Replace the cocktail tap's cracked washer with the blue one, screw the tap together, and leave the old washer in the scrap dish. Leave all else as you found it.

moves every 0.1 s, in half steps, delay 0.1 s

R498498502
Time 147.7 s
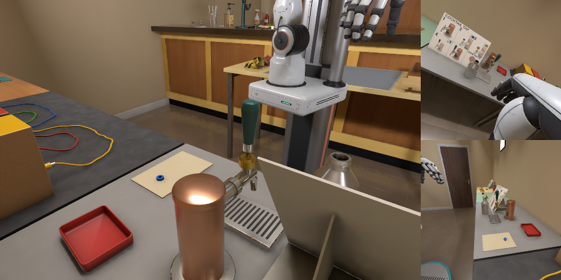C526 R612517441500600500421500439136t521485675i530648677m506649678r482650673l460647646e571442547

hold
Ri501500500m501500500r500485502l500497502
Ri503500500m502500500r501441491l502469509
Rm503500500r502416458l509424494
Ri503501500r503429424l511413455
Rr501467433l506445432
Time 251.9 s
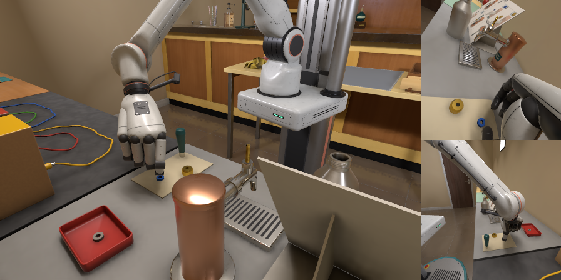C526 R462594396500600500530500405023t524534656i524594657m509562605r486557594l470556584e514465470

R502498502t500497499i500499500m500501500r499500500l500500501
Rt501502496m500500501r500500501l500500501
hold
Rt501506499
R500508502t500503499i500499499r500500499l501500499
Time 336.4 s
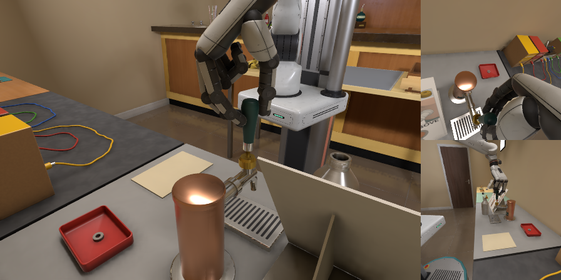C526 R514539354529595494406530514021t520543676i534584678m509586678r486560580l469559572e553454458

R504496509503616496500
R506496509501614494500
R507496508499616494500
R507496506499612496500t506536487r500501499
R507496504499610496500
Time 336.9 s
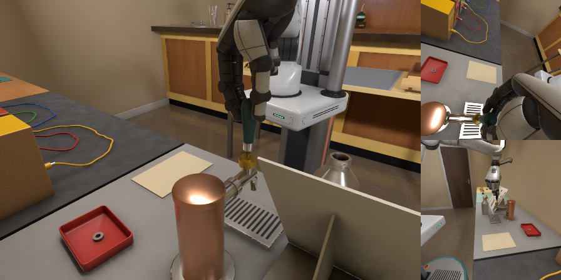C526 R515539354508595471470530590021t520543676i534584678m509586678r486560580l469559572e550464446

R508496502497606495500
R506496501497600495500
R504496499496592497500
R504496499495574497500
R502496502495538497500
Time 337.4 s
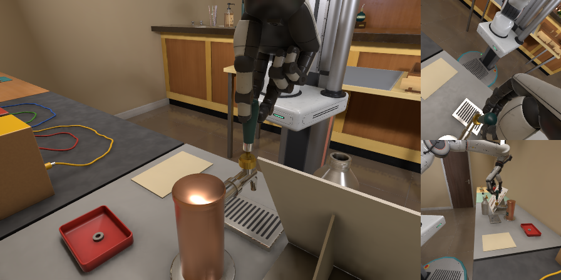C526 R515539354480595478559530575021t520543676i534584678m509586678r486561579l469560572e544472439

R500496502496510499500
hold
hold
Rt504522493i498490496m499489495
R499496504496498501500t501504499i500498499m500498499
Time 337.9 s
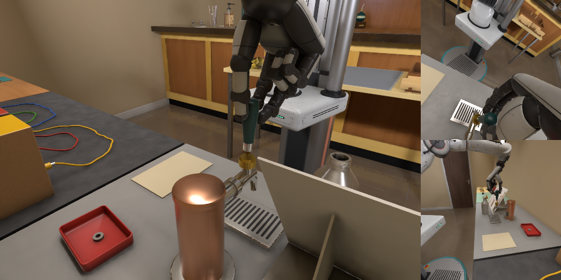C526 R515539354477595481572530563020t520543676i534584678m509586678r486561579l469560572e543472440

R499496504496496501500t500499500i500501500m500501500
R499496504498490502500t500499500i500502500m500502500
R497496504500460500500t500499500i500502500m500503500
R497496505500428500500t500498500i500502500m500503500
R497498505500412500500t501493500i500510500m500508500r500498503l501498503
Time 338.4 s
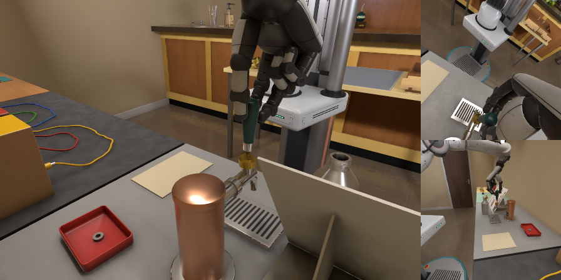C526 R515539354480595477562530573026t520541676i535587678m508589678r486561579l469560572e544471440

R495498505500400502500t501492500i499512500m501510500r500499505l500498505
R493498505500396502500t501495500i499509500m501507500r500495507l501497508
R493498503502390500500t501499500r500498508l501498507
R492498500502386502500r500500506l500500504
R492498498502384502500r500501505l500500502
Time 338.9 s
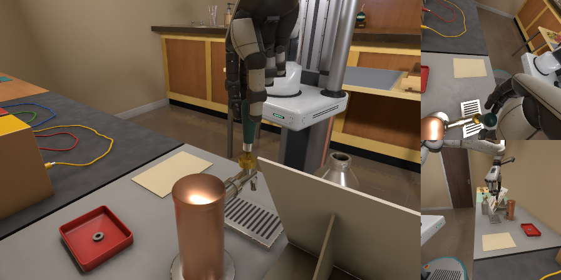C526 R514539354508595469477532592043t521534676i534598678m509598678r486557587l469556580e549465445

R496496497500384502500t500501500r500500503l500500502
R497498495500384502500r500500503l501499503
R499498494500384502500r500500502l501500502
R501496494498388502500l501500502
R501496494498394502500
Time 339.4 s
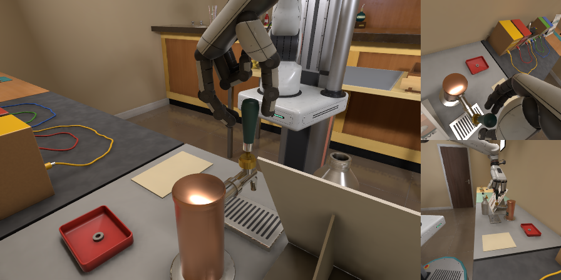C526 R514539354531595495407531519042t521535676i534598678m509598678r486558593l470556584e552456456

R503496495498400502500
R505498497496408499500
R505498497496412499500
R504496499496418499500
R506496499496420499500
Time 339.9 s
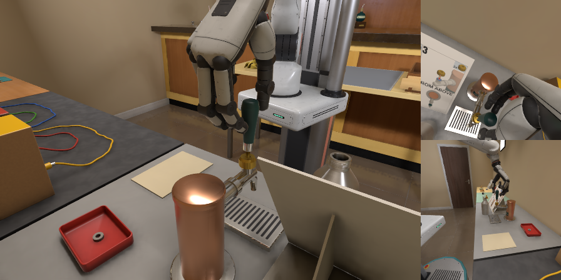C526 R514539354523595523430532436042t521535676i534598678m509598678r486558594l470556585e551453462

R506496499496422499500
R504498501496424499500
R506498501498424498500
R507498504498422498500
R507498504498420498500
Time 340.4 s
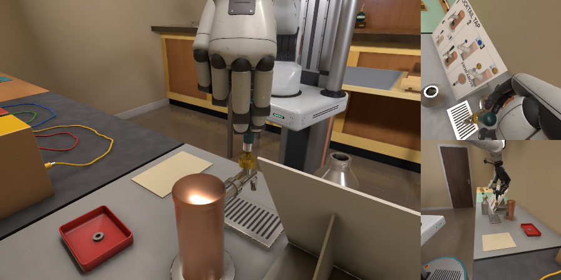C526 R515539353501595532493532405042t521535676i534598678m509598678r486558594l470556585e548454461

R507498504498420498500
R507498504501422496500
R505500505501420496500
R505500507500420498500
R504498509502416498500
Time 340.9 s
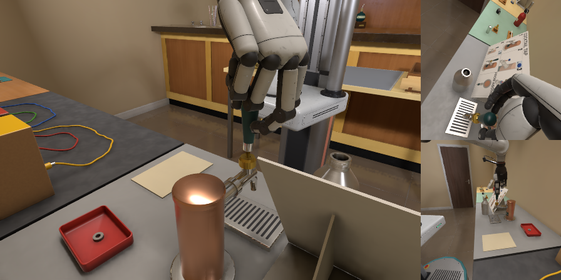C526 R515539353479595523562531428042t521535676i534598678m509598678r486558594l470556585e544459454

R506498509502414498500
R504500509502412498500
R502500509502412498500
R500500508504416499500
R503500507504442499500
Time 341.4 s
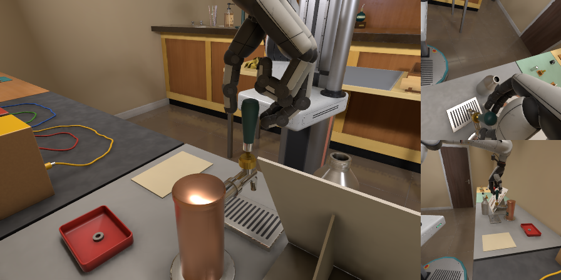C526 R515539354468595499595532496042t521535676i534598678m509598678r486558594l470556585e542465447

R503500505504478499500
hold
hold
R502498502t500501500i500499500m500499500
Rt500505500i500495500m500495500
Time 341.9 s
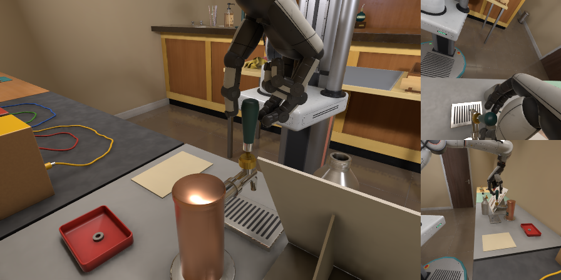C526 R515539354470595492593531522042t521535676i534598678m509598678r486558594l470556585e542468443

hold
Rt500504500i500495500m500495500
Rt500504500i500495500m500495500
Ri500495500m500495500
Rt500504500i500495500m500495500
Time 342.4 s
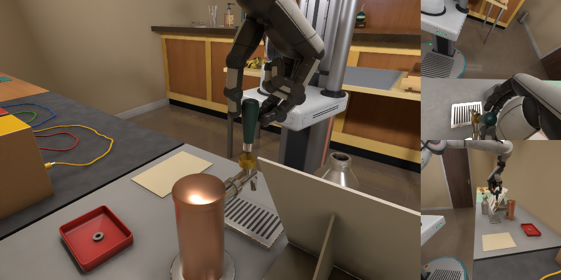C526 R515539354470595493593531522030t521540676i534592678m509592678r486558594l470556585e542469443

Rt500499500i500495500m500495500
Ri500495500m500499500
R500498500500526500500t501510498i499496499m499496498r500500499l500500499
R498498498500562500500t502525493i498491497m499491496r500500496l500500496
R498498498498582500500t504537487i497485494m499485493l501500496
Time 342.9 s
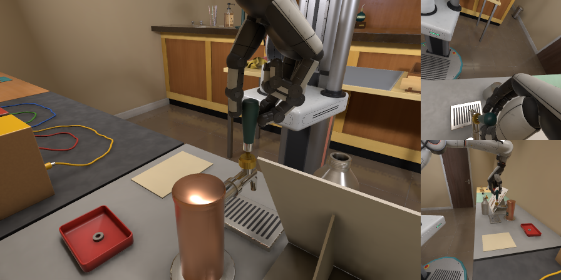C526 R515539354469595498595531508023t521542676i534587678m509587678r486558593l470556584e542468443

R498498498498586500500t504536486i497483493m499484492r500500496l501501496
R498496498498586502500i497482493m499482492r500500496l501501496
R498496498498586502500i497483494r500500496
R496496497497584504500r499501496l500501497
R496496497497582504500r499501496l500501497
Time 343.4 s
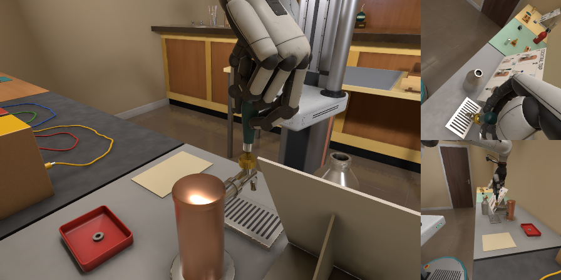C526 R515539354478595522571531436021t522545676i534586678m508587677r486557586l470557578e542462451

R496496499497580504500
R496496499497580504500t503535487r500501496l500501497
R494496499499580504500
R494496501501578504500m500483493l500501497
R494496501501576504500r500502498
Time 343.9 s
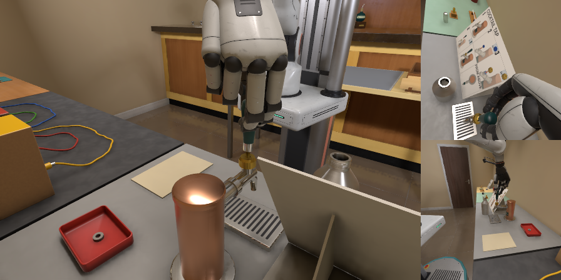C526 R515539354500595531505531405021t522544676i534586678m508587677r486559581l469559574e546455459

R495496503501576504500
R495496503502578502500
R495496503502578502500
R495496505502580502500
R495496505504582501500
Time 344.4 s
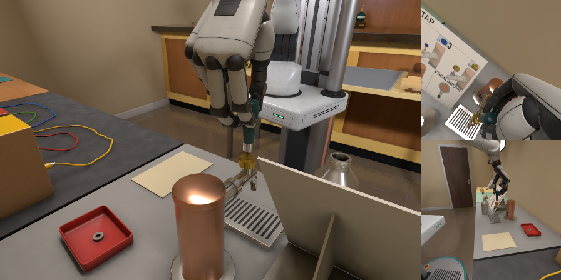C526 R515539354520595522439530427021t521544676i534586678m508587678r486560580l469559572e551452463

R494496507504584499500
R494496507504590501500
R496496509502600500500
R498496510502606498500
R498498510503612496500
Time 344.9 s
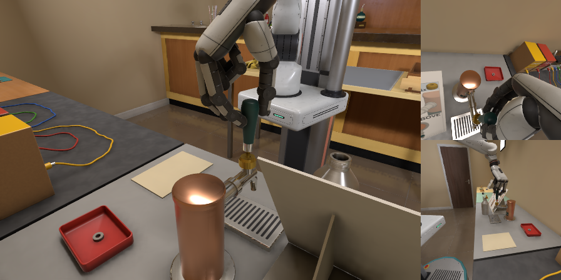C526 R514539354530595498405530501021t521544676i534586678m508587678r486560580l469559572e553453460

R500498510503614496500
R502498509503614496500
R504498509501614496500
R505498507501614496500
R505496507499614496500
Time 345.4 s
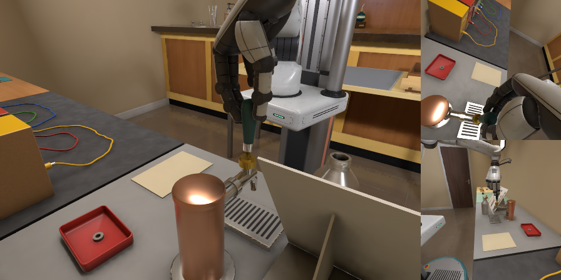C526 R515539354512595472458530585021t521544676i534586678m508587678r486560580l469559572e551462448

R505496505497612495500
R505496503497606495500
R506496501496600497500
R506496501496594497500
R504496501496578497500
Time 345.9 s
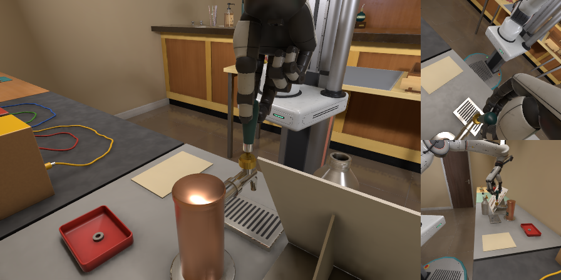C526 R515539354482595475551530580021t521544676i534586678m508587678r486560580l469559572e545471440

R502496502496544499500
hold
hold
Rt504533488i497485494m500485493r499501499
R501496504498496502500t501515496i499493498m500493497
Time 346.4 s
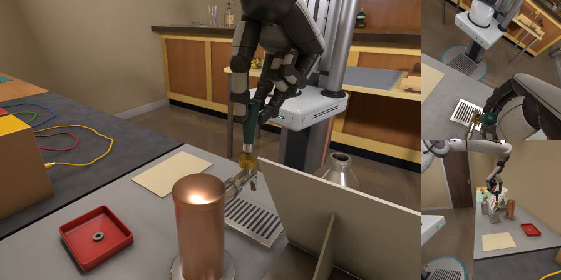C526 R515539354477595481572530563021t520544676i534586678m508587678r486560580l469559572e543471440

Rt500499500i500501500m500501500r500499500
R501496506498492502500t500499500r501499500
R499496506498460502500t500499500i500502500m500502500
R494496507498428502500t500499500i500502500m500503500
R494498507500408500500t500497500i500504500m500504500
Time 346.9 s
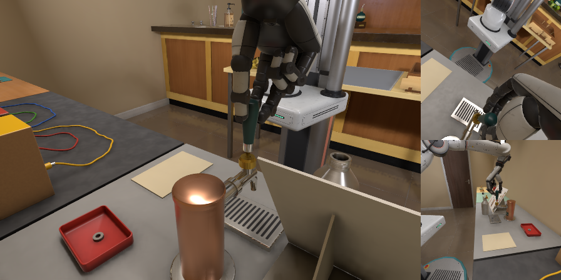C526 R515539354482595475557531576026t521541677i534588678m508588678r487560579l469559572e544470440

R493498505502400500500t500492500i500510500m500511500r500497504l501498505
R493498503502396502500t501492499m500509500r499498509l500498504
R493498503502388502500t501496500m500505500r499498507l501497508
R493498503502388502500r499499504l500499505
R492498498500386502500t500502500r500500503
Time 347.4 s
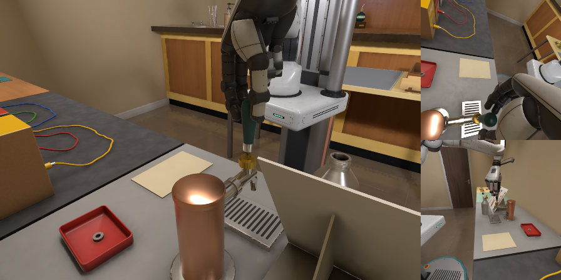C526 R514539354512595471467531589044t521533676i534598678m508599678r486557587l469556578e549465445

R495496497500384502500r500500503l501500502
R497496495500386502500t500501500r500500503l501500502
R499496494500384502500r500500503l501500502
R499496494498386502500r500500503l500500503
R501496494498390502500r500500503
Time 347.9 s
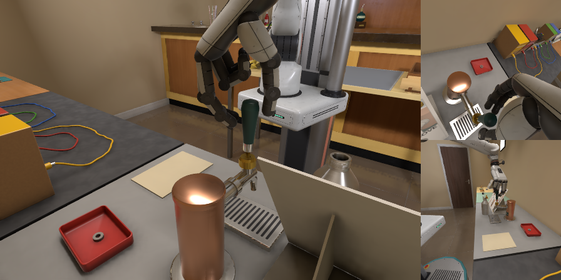C526 R514539354532595498406532510042t521535676i534598678m508598678r486557592l470556582e552456455

R503498496498400502500
R503498496496406501500
R505496497496412501500
R504496499496420499500
R504496499496422499500
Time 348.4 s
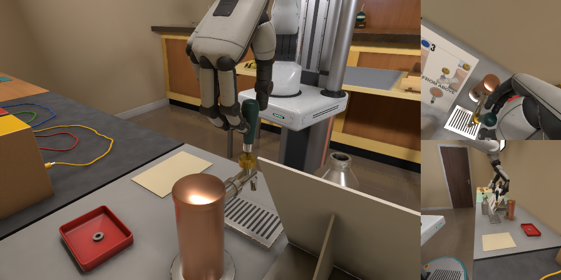C526 R515539353520595524436532430042t521535676i534598678m508598678r486557594l469556584e551453462

R504498501496422499500
R506498501498424498500
R506498501498426498500
R506498501498422498500
R505498505498420498500
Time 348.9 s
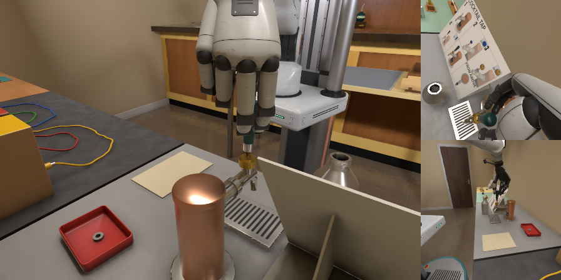C526 R515539353499595532500532405042t521535676i534598678m508598678r486557594l469556584e548454461

R507498506498420498500
R507498506500422498500
R505500505500418498500
R505500507501416496500
R504498509503416496500
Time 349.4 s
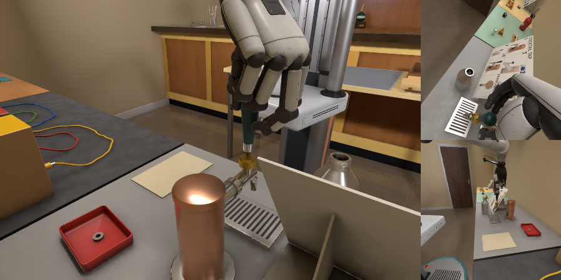C526 R515539353477595521567531432042t521535676i534598678m508598678r486557594l469556584e544458454

R504498509502412498500
R504500509502412498500
R502500511502414498500
R500500510504416499500
R501498506504442499500
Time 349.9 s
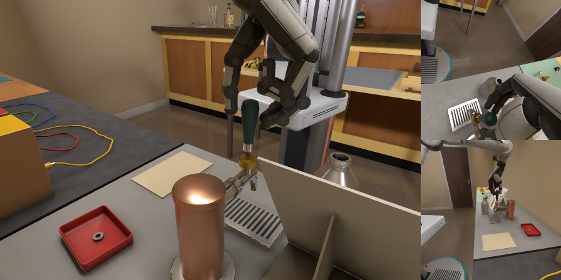C526 R515539354469595497595531504042t521535676i534598678m508598678r486557594l469556584e542465446

R502500502504476499500
hold
hold
Rt500501500
Rt500505500i500496500m500495500
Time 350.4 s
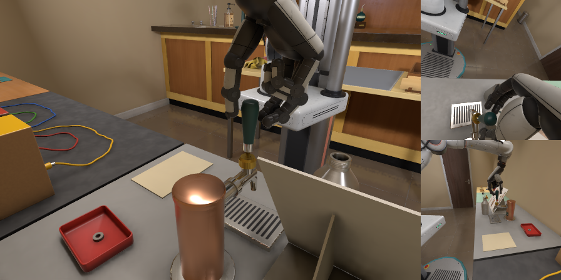C526 R515539354470595493593531522042t521535676i534598678m508598678r486557594l469556584e542469443

hold
Rt500504500i500496500
Rt500504500i500496500m500495500
Ri500496500
Rt500504500i500496500m500495500
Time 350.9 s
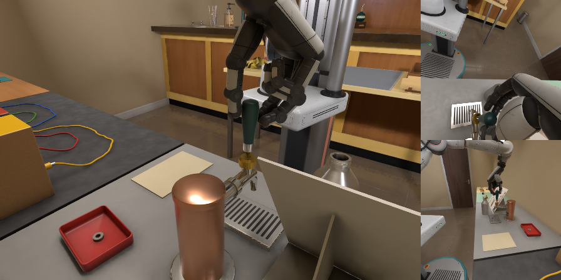C526 R515539354470595493593531522030t522541677i534593678m508591678r486557594l469556584e542469443

Rt500499500i500496500m501495500
Ri500496500m501495500
Ri500495500m500501500
Ri500495500m500501500
R500498502500526502500t500504499i499499499m500498499
R500498498500562502500t501516496i498494498m500491497r500501497l501500498
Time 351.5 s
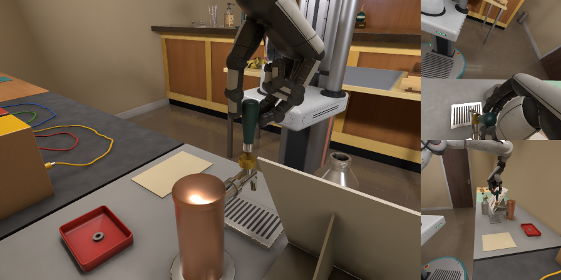C526 R515539354470595493593530522026t522540677i534587678m509588678r486557594l469556584e542469443

R499496496498582500500t502526493i498490496m499486495r500500496l501501496
R499496496496584499500t503533489i497485495m499483493r500500496
R496496497496584501500t503535487i497483494m499481491r500500496l501501496
R496496497498586502500r500500496l501501497
R496496497498584502500r500501496l501501497
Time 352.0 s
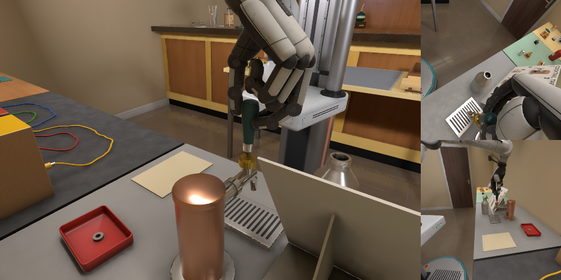C526 R515539354473595516584531456021t522543676i533585678m509587678r486557589l470557580e542463449

R496496499497584504500r500501496l500501497
R496496499497582504500r500501496l500500497
R494496499499582504500m498480491r500501496l500500497
R494496501499578504500i497484494r499501496l500501497
R494496501499578504500
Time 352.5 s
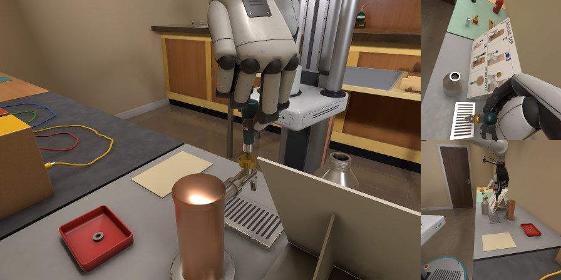C526 R515539353493595530527531409021t522544676i534585677m509587678r486558583l470558575e545456458

R493496503499578504500m500482492r499502498l500501498
R493496503502576502500
R495496503502578502500
R495496505504576503500
R495496505504578501500
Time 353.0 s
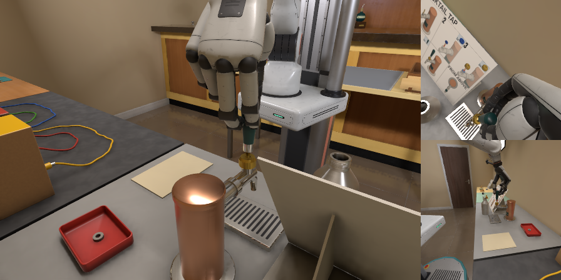C526 R515539353515595526456530415021t522543676i534585677m508586678r485560580l469559573e550452463

R494496507504582501500
R496496507504584501500
R496496507504590501500
R498496510502600498500
R498496510502606498500
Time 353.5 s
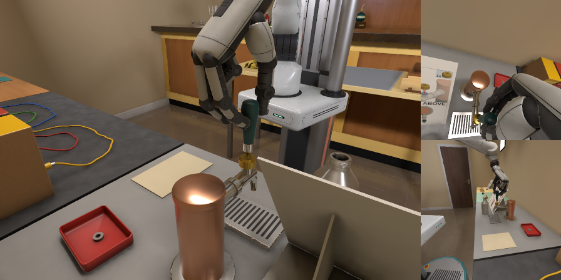C526 R514539354529595507408530474021t522543676i534585677m508586678r485560580l469559572e553453461

R500496510503610496500
R502496511503612496500
R504496511503612496500
R504496509501606496500
R507496508501594494500t505535487i497486495r500501499
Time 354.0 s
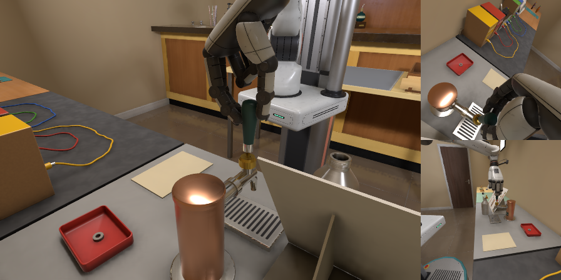C526 R514539354520595478432530567021t519543676i534584677m508586678r485560580l469559572e552459451

R507496508499582494500
R507496506499568494500t514535488i498489496m499479491
R507496506497546493500
R505496505497520493500t520533488m499479490
Rt522533489
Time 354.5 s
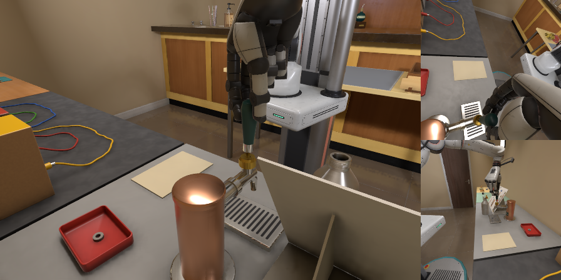C526 R514539354501595470490530595018t508545674i534581677m510587678r486561579l469559572e549466443

Rt523534488
Rt519532489
Rt511516496i498495498m498490495
Rt499500500i500499500m499500500
R502496502t500499500i500501500m500501500
R502496502496500497500t500499500i500501500m501503501
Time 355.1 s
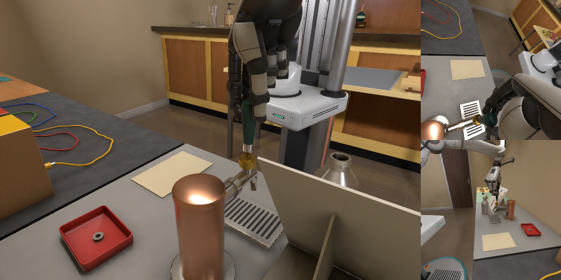C526 R514539355502595470492530595019t508544675i535582677m509587678r486561579l469559572e548467443

R502496502498498498500t501498500i500502500m501503500
Rt501497500i500503500m500503500
R502486502t507491500i500511500m500509499r500497504l500499502
R501468504t509487501i501519500m499513499r500497509l501497507
R499440504500494500500t509484501i498523500m499516499r500498506l501498505
